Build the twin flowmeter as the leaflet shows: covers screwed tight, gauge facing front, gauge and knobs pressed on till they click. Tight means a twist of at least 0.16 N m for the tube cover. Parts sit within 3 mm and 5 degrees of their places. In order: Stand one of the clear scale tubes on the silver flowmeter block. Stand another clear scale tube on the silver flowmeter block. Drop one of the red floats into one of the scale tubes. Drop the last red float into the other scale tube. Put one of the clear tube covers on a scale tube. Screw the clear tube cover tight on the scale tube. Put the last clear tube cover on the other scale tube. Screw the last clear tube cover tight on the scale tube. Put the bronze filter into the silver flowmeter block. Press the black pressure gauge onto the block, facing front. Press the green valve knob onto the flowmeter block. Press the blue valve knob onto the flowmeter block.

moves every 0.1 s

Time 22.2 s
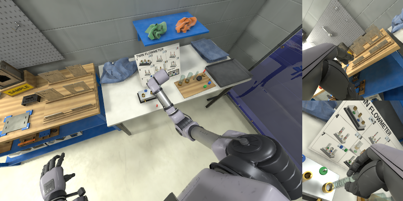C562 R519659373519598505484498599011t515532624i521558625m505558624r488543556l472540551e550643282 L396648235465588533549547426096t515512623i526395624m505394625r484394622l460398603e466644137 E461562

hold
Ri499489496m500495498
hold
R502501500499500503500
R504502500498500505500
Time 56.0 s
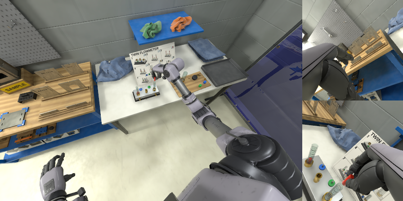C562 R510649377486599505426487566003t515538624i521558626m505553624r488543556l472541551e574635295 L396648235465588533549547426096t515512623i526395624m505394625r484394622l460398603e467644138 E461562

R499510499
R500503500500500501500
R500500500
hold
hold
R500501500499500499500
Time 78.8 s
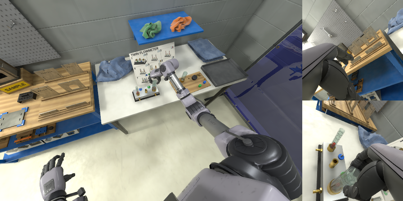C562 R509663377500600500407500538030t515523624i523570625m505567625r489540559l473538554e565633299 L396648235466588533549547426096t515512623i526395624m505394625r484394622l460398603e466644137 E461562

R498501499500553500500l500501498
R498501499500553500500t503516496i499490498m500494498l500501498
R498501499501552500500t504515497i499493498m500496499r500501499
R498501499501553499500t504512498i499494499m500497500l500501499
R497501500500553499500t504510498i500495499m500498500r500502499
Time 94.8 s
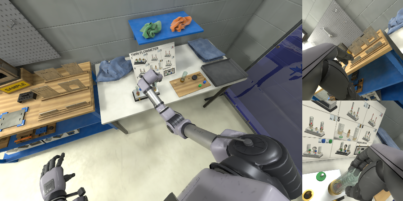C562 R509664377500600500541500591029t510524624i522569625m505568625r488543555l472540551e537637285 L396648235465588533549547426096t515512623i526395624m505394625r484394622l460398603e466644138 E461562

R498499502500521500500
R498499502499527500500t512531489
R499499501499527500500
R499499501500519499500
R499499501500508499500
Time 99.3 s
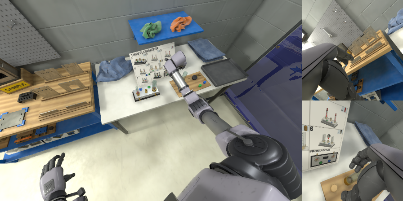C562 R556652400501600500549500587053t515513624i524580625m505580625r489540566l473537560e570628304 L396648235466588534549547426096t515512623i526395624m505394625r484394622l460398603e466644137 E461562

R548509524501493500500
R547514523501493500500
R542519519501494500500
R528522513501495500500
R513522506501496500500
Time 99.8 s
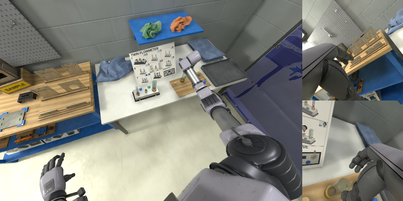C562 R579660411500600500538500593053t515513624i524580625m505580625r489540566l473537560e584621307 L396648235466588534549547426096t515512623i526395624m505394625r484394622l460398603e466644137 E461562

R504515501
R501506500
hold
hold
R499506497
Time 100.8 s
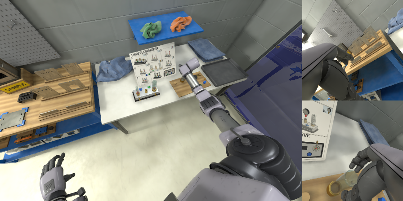C562 R580671410500600501536499593049t515515624i523578625m505578625r489540566l473537560e583624305 L396648235465588533549547426096t515512623i526395624m505394625r484394622l460398603e466644137 E461562

R500508500t500511500i499490500m500490500
Rt501501500i500499500m500499500
Rt501506499i500497500m500497499r500500499l500500499
Rt501513497i500495499m500494498r500500497l500500497
Rt501520495i499490498m500490497
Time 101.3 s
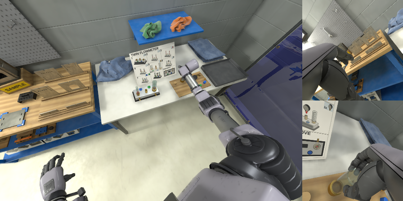C562 R580674410500600501536499593031t515524624i523571625m505571625r489540564l473537558e582624305 L396648235465588533549547426096t515512623i526395624m505394625r484394622l460398603e466644137 E461562

Rt501517496r500500497
Rt502517496i499491498m500490497r500500497l500500498
Rl500500498
Rr500500497l500500498
Rr500501497l500500498
R500498500
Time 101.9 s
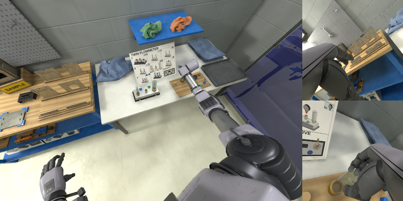C562 R580674410500600501536499593030t515525624i523570625m505570625r489541559l473537554e582624305 L396648235465588533549547426096t515512623i526395624m505394625r484394622l460398603e466644137 E461562

R500490500r500501498l500501498
R501481501
R500474501500495500500r500501498l500501498
R497470499500490501500
R491468496499486501500
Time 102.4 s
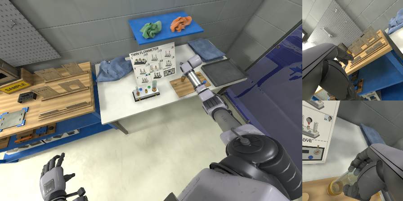C562 R579663409500600501529499596030t515525624i523570625m505570625r488542556l473539552e588622305 L396648235465588533549547426096t515512623i526395624m505394625r484394622l460398603e466644137 E461562

R484465493499483500500r500501499l500501499
R478466490500481500500
R474471488500482500500
R471473485500481500500
R469476485499481501500
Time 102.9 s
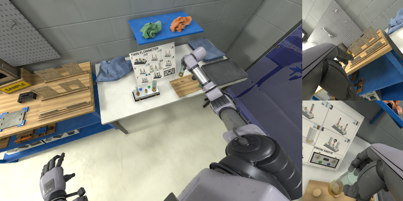C562 R567646404501600502496498600030t515525624i523570625m505570625r488543555l472539551e596619304 L396648235465588533549547426096t515512623i526395624m505394625r484394622l460398603e466644137 E461562

R468479484499482501500
R466479483500482501500
R465481482500481500500
R465484482499481500500
R465487482499481501500
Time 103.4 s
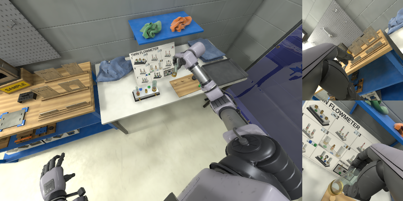C562 R549636394500600501462499592030t515525624i523570625m505570625r488543555l472539551e595619305 L396648235465588533549547426096t515512623i526395624m505394625r484394622l460398603e467644137 E461562

R464488482500481501500
R464490482500482501500
R462490482499482501500
R462492483499481500500
R463494484500481500500
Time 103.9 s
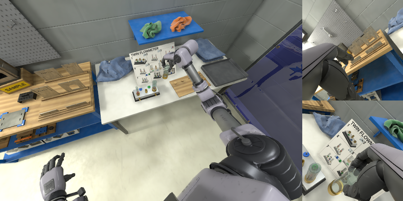C562 R528631384499600501432499573030t515525624i523570625m505570625r488543555l472539551e583622306 L396648235465588533549547426096t515512623i526395624m505394625r484394622l460398603e467644138 E461562

R463495483500482500500
R463495482500482500500
R462496481500482501500
R463498481499482501500
R470499485499485500500
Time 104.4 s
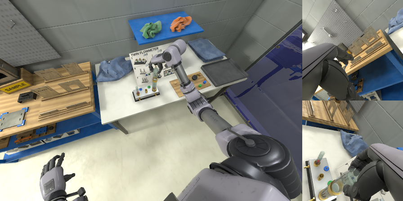C562 R508629374499600500411499545030t515525624i523570625m505570625r488543555l472539551e564625306 L396648235465588533549547426096t515512623i526395624m505394625r484394622l460398603e467644138 E461562

R479498490500489500500
R489498494500494500500
R496499498
hold
hold
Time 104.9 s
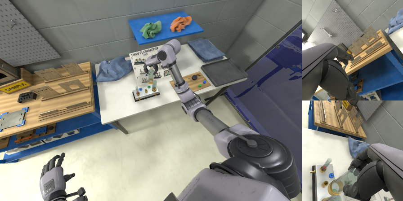C562 R502629371499600500407499536030t515525624i523570625m505570625r488543555l472539551e558625306 L396648235465588533549547426096t515512623i526395624m505394625r484394622l460398603e466644137 E461562

hold
hold
B500500505
B500501519
B500502536
B500502548
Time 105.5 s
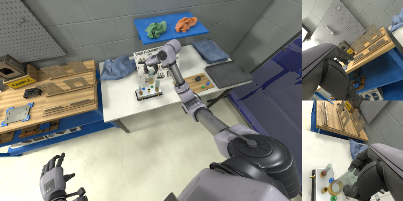C562 R502629371499600500407499536030t515525624i523570625m505570625r488543555l472539551e558625306 L396648235465588533549547426096t515512623i526395624m505394625r484394622l460398603e466644137 E461562

B500502549
B500502539
B500501520
hold
hold
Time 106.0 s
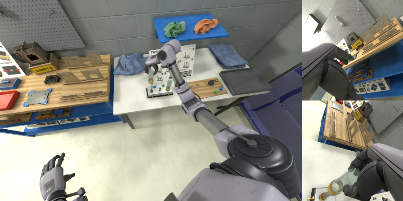C562 R502629371499600500407499536030t515525624i523570625m505570625r488543555l472539551e558625306 L396648235465588534548547426096t515512623i526395624m505394625r484394622l460398603e466644137 E461562

hold
hold
R500505500
R500510501500500499500
R500512501
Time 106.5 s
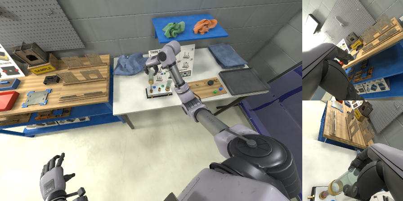C562 R502631371500600500407500536030t515525624i523570625m505570625r488543555l472539551e558626305 L396648235465588533549547426096t515512623i526395624m505394625r484394622l460398603e466644137 E461562

R500510501
hold
hold
R500500500
hold
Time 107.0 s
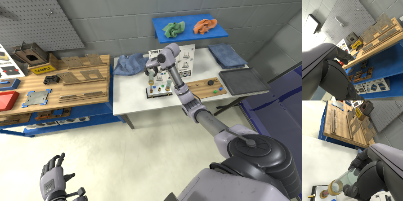C562 R502634372500600500407500536030t515525624i523570625m505570625r488543555l472539551e559627305 L396648235465588533549547426096t515512623i526395624m505394625r484394622l460398603e466644137 E461562

hold
R501500499
Rt501518495l500501500
R501500499
R501501500
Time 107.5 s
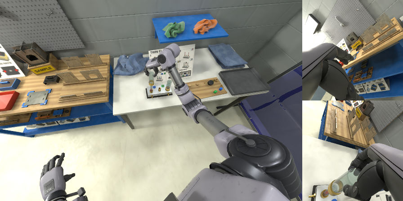C562 R503634371500600500407500536030t515525624i523570625m505570625r488543555l472540551e559628304 L396648235465588533549547426096t515512623i526395624m505394625r484394622l460398603e466644137 E461562

R501506500
R501513500
R501522500
R501530499
R500534499
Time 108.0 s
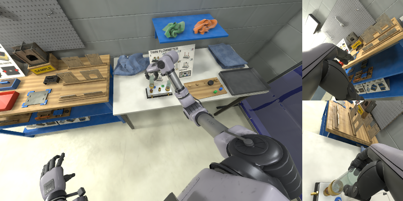C562 R503646371500600500407500536030t515525624i523570625m505570625r488543555l472540551e561631301 L396648235465588533549547426096t515512623i526395624m505394625r484394622l460398603e466644137 E461562

R499533500
R499527500
R500521500
R500514500
R500510500
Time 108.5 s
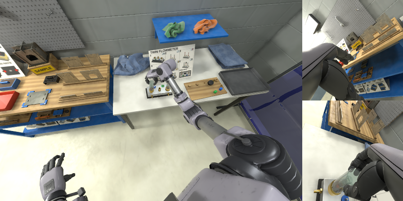C562 R503658371500600500407500536030t515525624i523570625m505570625r488543555l472540551e562634297 L396648235465588533549547426096t515512623i526395624m505394625r484394622l460398603e466644137 E461562

R500508500
R500507500
R501510500
R502513499
hold
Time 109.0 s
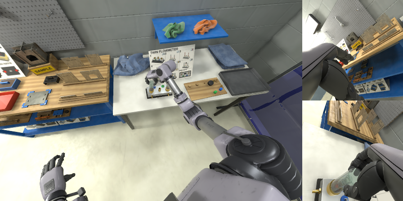C562 R503660372499600501407499536030t515525623i522569625m505569624r488543555l472540551e562635296 L396648235465588534549547426096t515512623i526395624m505394625r484394622l460398603e467644137 E461562

R502512498499500499500
hold
hold
hold
R502511497498520499500t502521494i499490498m500490498
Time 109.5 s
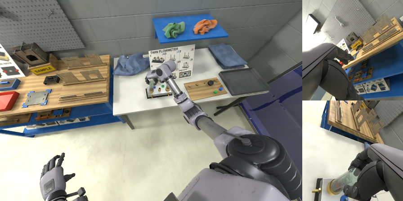C562 R503659372500600501408499539030t515525623i522569625m505569624r488543555l472540551e562635296 L396648235465588534549547426096t515512623i526395624m505394625r484394622l460398603e467644137 E461562

R501511497498540499500t503527491i499487497m500487496
R500509496500548499500t503528491
R500501499501549499500t503526492m500487496
R502500500500549499500t502521494i499487497m500487496
R502501500500550499500t502518495i499489498m500490497
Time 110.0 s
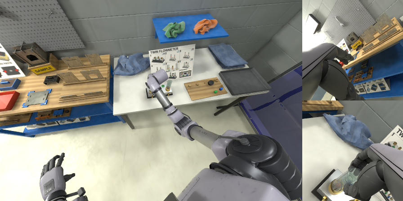C562 R503662371499600499473501596030t515526624i523571625m505570625r488543555l472540551e548642282 L396648235465588533549547426096t515512623i526395624m505394625r484394622l460398603e467644138 E461562

R501501500500548499500t501514496i499491498m500491497
R502501499500549498500t500512497i499492498m500493498
R502501499500549498500t499510498i500494499
R502501500500549498500i499493498m500494498
R502501499500549499500t499513497i499492498m500493498
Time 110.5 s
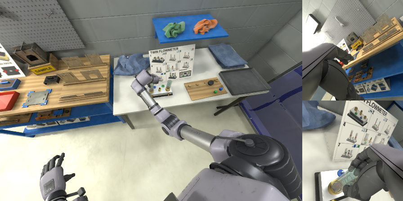C562 R503662371500600500560501580031t516524624i523570625m505569625r488543555l472540551e530636282 L396648235465588533549547426096t515512623i526395624m505394625r484394622l460398603e467644137 E461562

R502501499500549499500t499514496m500493498
R502501499500549499500t500515496i499492498
R503501499499548499500t500516496m500492498
R503501499499543499500t501518495i499491498
R502501499499539499500
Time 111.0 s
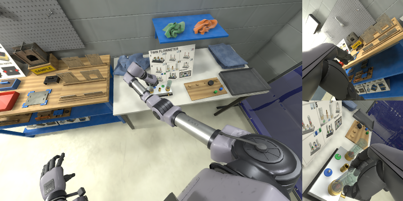C562 R503663372500600501600500505030t515524624i522569625m505569625r488543555l472540551e517616297 L396648235465588533548547426096t515512623i526395624m505394625r484394622l460398603e467644137 E461562

R502501498499531500500t501510498i500495499m500496499
R503501498499516500500t500501500i500499500m500499500
Rt500499500i500501500m500501500
Ri500502500
R501502499499492500500t500501500i500502500m500502500
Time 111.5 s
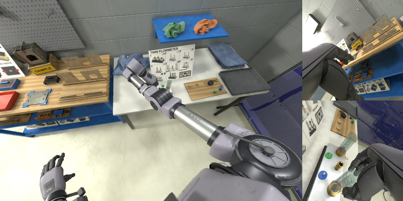C562 R503662371501600500599499485035t515520624i523571625m505570625r488543555l472540551e514603304 L396648235465588533549547426096t515512623i526395624m505394625r484394622l460398603e467644137 E461562

R500502499499477501500t500501500i500502500m500502500
R500501498499466501500t500498500i500504500m500504500
R501501498500458500500i500503500
R500501500500452500500t500498499
R500501500500447500500t500499500m500502500r500499503l500499503
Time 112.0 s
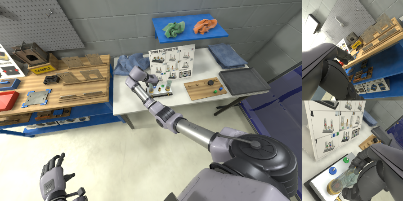C562 R503663371500600499583500555041t515518624i523574625m505574625r488543555l472540551e521626290 L396648235465588533549547426096t515512623i526395624m505394625r484394622l460398603e466644137 E461562

R501500500500446500500i500501500r500499505l500499504
R501500500500446500500m500502500r500499505l500499504
R501500501500447501500r500499505l500499505
R500500500500447501500r500499505
R500499500500446501500r500499504l500499504
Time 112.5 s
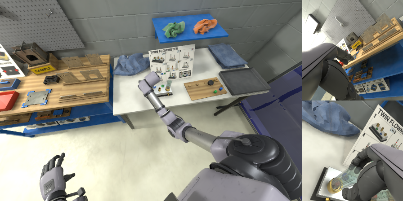C562 R503663371501600499498501600043t515518624i523575625m505576625r489541564l473539558e538641279 L396648235466588533549547426096t515512623i526395624m505394625r484394622l460398603e466644137 E461562

R500499500500447501500r500499503l500499502
R500499500500447502500
R500499500500446502500
R500498501500446501500
R499498501499446501500
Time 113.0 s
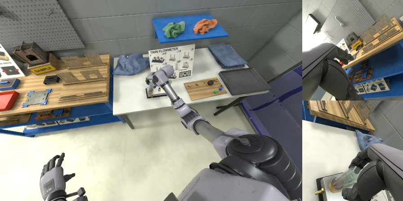C562 R503663371502600500414502551043t515518624i523576625m505576625r489540566l473538559e558639290 L396648235466588534549547426096t515512623i526395624m505394625r484394622l460398603e466644137 E461562

R499498501499447502500i500500501
R500498501499447502500t500504500i500497500m500497500
R500498501499448502500t500505500i500495500m500496500
R499497500499460502500i499494500m500496500
R499498500499482501500t500501500i500499500m500501500
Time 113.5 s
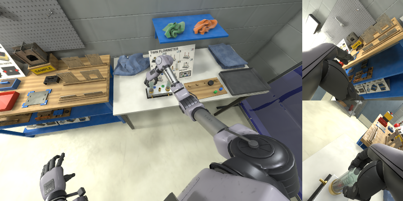C562 R503663371500600500405500470035t515522624i523572626m505573625r489540566l473538559e554624307 L396648235465588533548547426096t515512623i526395624m505394625r484394622l460398603e467644137 E461562

R501500499499495500500t501506498i500497499m500498499l500500499
Rt501517496i499492498m500493498r500500497l500500498
Rt502520495i499491498m500490498l500500497
Rt502519495i499490498m500489497r500500497
Rt502520495i499489498m500488497r500500497l500500498
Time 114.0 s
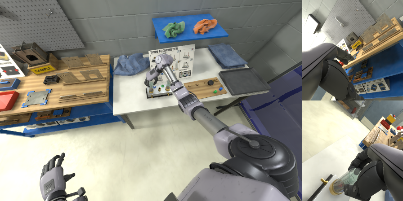C562 R503663371500600499405500469030t515526624i523570625m505572625r489540562l473538556e553623308 L396648235465588533549547426096t515512623i526395624m505394625r484394622l460398603e466644137 E461562

R500500500501514500500t502520494l500500498
R500500500501536500500r500500497l500500498
R500500500500549500500r500501497l500500498
R500500501500553500500
R501500501501554500500t502519494r500501498l500501498
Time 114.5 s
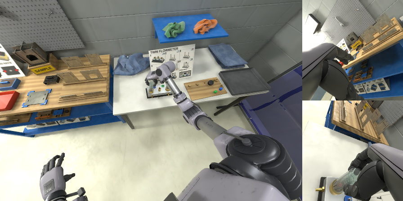C562 R503663371500600499409501542030t515526624i523570625m505572625r488541558l473538554e561635296 L396648235465588533549547426096t515512623i526395624m505394625r484394622l460398603e466644137 E461562

R501500501501553499500t501517496i499490498m500490497r500501498l500501498
R502500501501552499500t501515496i499491498
R502500501501552499500t500514497m500491497r500501499l500501499
R503500501501553499500t500513497i499492498m500492497r500501499l500501499
R503500501500553498500t499511497i499493498m500492498
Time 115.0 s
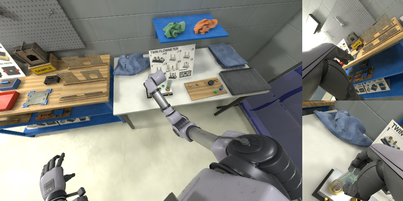C562 R503663371499600499486500599030t517526624i523571625m505572625r488543556l472539551e546642281 L396648235465588533548547426096t515512623i526395624m505394625r484394622l460398603e467644138 E461562

R503500501500553498500m500493498l500501499
R503501501500554498500t498510497
R504501500500553498500t498513497i499492499m500493498
R504500499500553498500t499517495i499491498m500491497
R504501499499553498500t499520494i499490498m500491497
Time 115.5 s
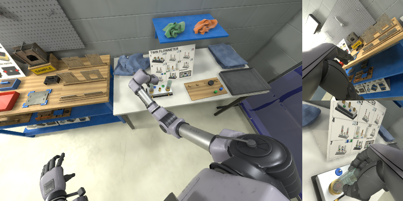C562 R502663371499600501576500565030t517525624i523570625m505571625r488543556l472540551e526633284 L396648235465588533548547426096t515512623i526395624m505394625r484394622l460398603e467644137 E461562

R504501499499553498500
R504500498499549499500t498518495m500492498
R504500498499543499500i499491498
R504501498498538499500t499515496i500493498m500494498
R503500497498525499500t500507498i500498499m500498499
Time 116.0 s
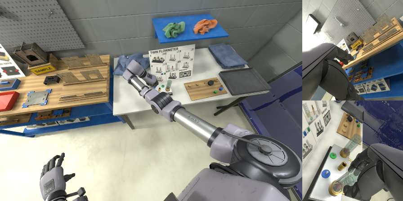C562 R503663372500600501599500489030t515524624i522569625m505570625r488543556l472540551e515608301 L396648235465588534548547427096t515512623i526395624m505394625r484394622l460398603e467644137 E461562

R503500496498511500500t501501500i500501500m500501500
Rt501501500i500502500
R501501497499499500500t500501500m500502500
R500501499499486500500i500502500m500502500
R501501499499471500500t499500499i500503500m500503500
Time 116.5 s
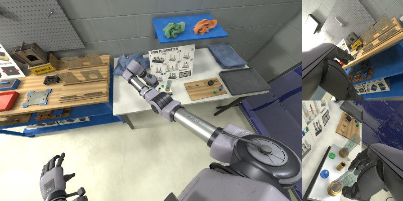C562 R503663372500600500600500498035t516521624i523571625m505572625r488543556l472540551e515608301 L396648235465588533549547426096t515512623i526395624m505394625r484394622l460398603e467644137 E461562

R501502498499463500500t500498499i500504500m500504500
R501502499499455500500m500502500
R501501499499449500500t500499500m500501500
R501500499499448500500i500501500r500499504l500499503
R500500500500447500500m500501500r500499505l500499504
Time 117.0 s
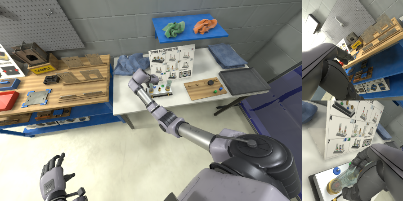C562 R503663371501600499565500576041t516519624i523575625m505575625r488542558l472540552e525632285 L396648235465588533549547426096t515512623i526395624m505394625r484394622l460398603e466644137 E461562

R500500500500446501500t499499500r500499505l500499505
R501500500500446501500r500499505l500499505
R501500500500447501500r500499505l500499504
R500500500500446501500r500499504l500499503
R500500500500446501500l500499502
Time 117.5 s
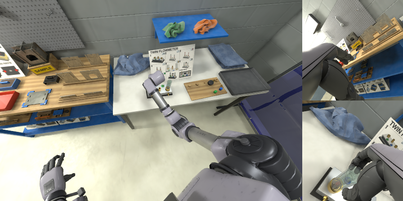C562 R503663371501600500470501595042t515518624i523576625m505576625r489541565l473538559e544642280 L396648235466588533549547426096t515512623i526395624m505394625r484394622l460398603e466644137 E461562

R500500500500446501500
R499499501499447501500
R499500501499446501500
R500499501499445501500
R500499501498446501500t500501500i500499500m500499500r500500501
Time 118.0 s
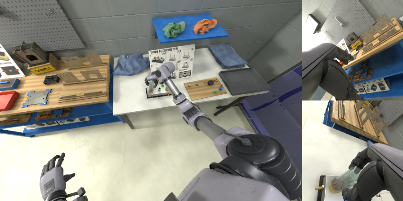C562 R503663371502600501403502525042t515518624i523576625m505576625r489540565l473537559e560636295 L396648235465588534549547426096t515512623i526395624m505394625r484394622l460398603e466644137 E461562

R500498501498448502500t500504500i500496500m500496500
R499498501498452502500
R500498500499469501500i500496500m500496500
R500499499499487501500t500503500i500501500m500501500
hold
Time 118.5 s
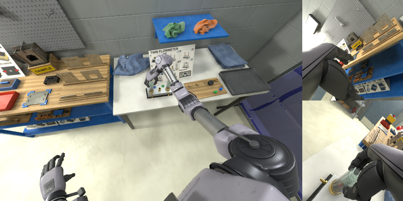C562 R503663371500600500405500468035t515523624i523573625m505573625r489540566l473537559e553623308 L396648235465588533549547426096t515512623i526395624m505394625r484394622l460398603e467644137 E461562

hold
Rt501507499i500495499m500494499r500500499l500500499
Rt501514497i499490499m500490498r500500497l500500497
Rt501514497
R500499500500501500500t501516496i499492499m500491498r500500497
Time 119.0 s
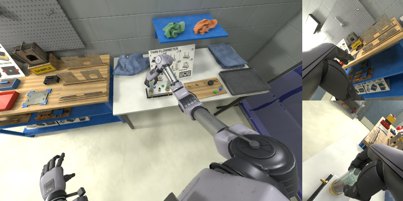C562 R503663371500600500405500469031t515525624i523570625m505571625r489540564l473537557e553623308 L396648235465588533549547426096t515512623i526395624m505394625r484394622l460398603e466644137 E461562

R500499500500505500500t502519495i499491498m500490497r500500497l500500498
R500500500500523499500i499492498l500500498
R500500501500541499500i499491498m500489497r500500497l500500498
R500500500501550500500t502518495m500490497r500500497l500501498
R500500500501553500500
